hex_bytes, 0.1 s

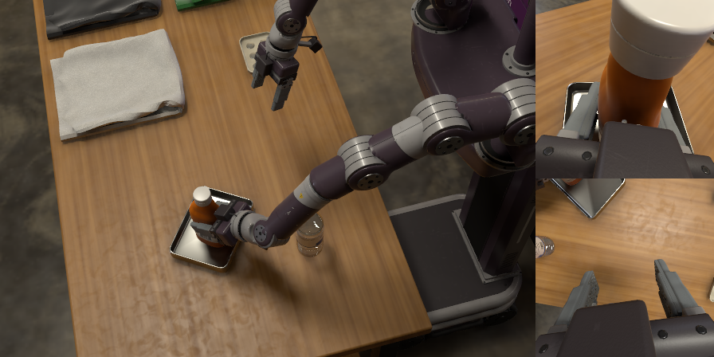R -71 1387 1105, -26 95 -16, -57 -2 82, 70. L -226 1564 885, -73 50 47, 54 -1 84, 55. Camera 1668, -4 85 53, 100 5 0

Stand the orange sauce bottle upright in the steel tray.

8008008008008008004067F67FA80880080080079F
